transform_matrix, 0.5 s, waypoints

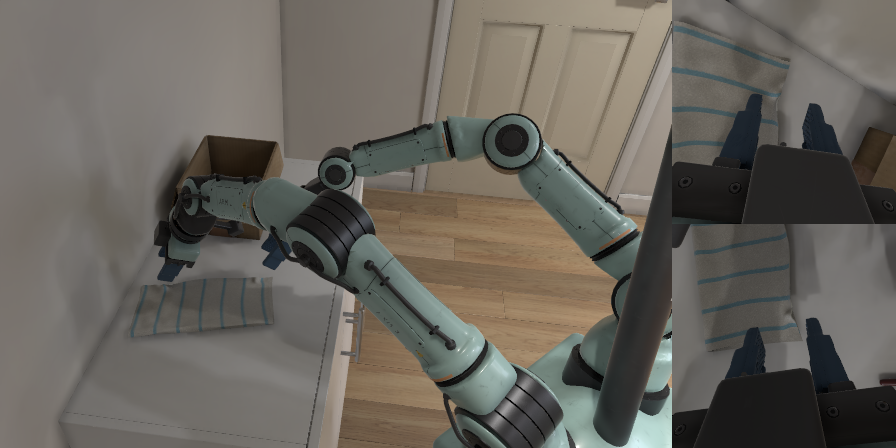R 485 186 74, 22 53 -82, 87 -49 -8, 40. L 568 363 81, 42 25 -87, 84 -48 26, 40. Camera -256 629 877, 59 -48 -64, -61 -79 3
right matrix: 0.447 0.866 0.224 0.485 0.687 -0.493 0.534 0.186 0.572 -0.085 -0.816 0.074; gripper: 0.040
left matrix: 0.351 0.838 0.417 0.568 0.842 -0.477 0.250 0.363 0.409 0.264 -0.874 0.081; gripper: 0.040

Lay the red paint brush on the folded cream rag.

right matrix: 0.508 0.850 0.139 0.425 0.786 -0.524 0.328 0.054 0.351 -0.057 -0.934 0.185
left matrix: 0.728 0.474 0.495 0.570 0.472 -0.870 0.138 0.269 0.496 0.133 -0.858 0.153
